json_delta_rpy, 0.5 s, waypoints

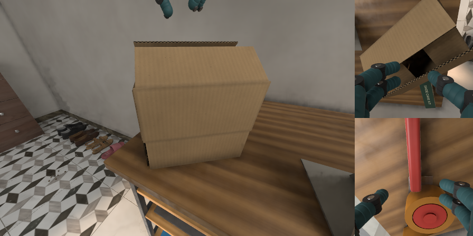R 377 -677 96, 6 -8 -100, 78 62 0, 71, tips 0 -44 146, 12 43 147, -12 44 147. L 471 -25 315, 6 -16 -99, 56 82 -10, 37, tips 0 28 145, 12 -27 147, -12 -26 146. Base. Head -3 32. Camera 198 -5 259, 85 -4 -53, -5 -100 0

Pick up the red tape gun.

{"right": {"position": {"x": 2.4, "y": -0.7, "z": -42.5}, "rotation": {"roll": 0.3, "pitch": 0.3, "yaw": 0.0}, "grip": 0.57, "thumb": {"thumb_x": 0.0, "thumb_y": -0.8, "thumb_z": 0.0}, "index": {"index_x": 0.0, "index_y": -0.3, "index_z": -0.1}, "middle": {"middle_x": 0.0, "middle_y": -0.6, "middle_z": 0.1}}, "left": {"position": {"x": -0.7, "y": 0.4, "z": 0.1}, "thumb": {"thumb_x": 0.0, "thumb_y": 0.7, "thumb_z": 0.9}, "index": {"index_x": 0.0, "index_y": -0.1, "index_z": 0.1}, "middle": {"middle_x": 0.0, "middle_y": 0.0, "middle_z": -0.1}}, "base": {"forward": 0.0, "left": 0.2, "turn_left": 0.0}, "head": {"pan": -0.3, "tilt": -0.1}}
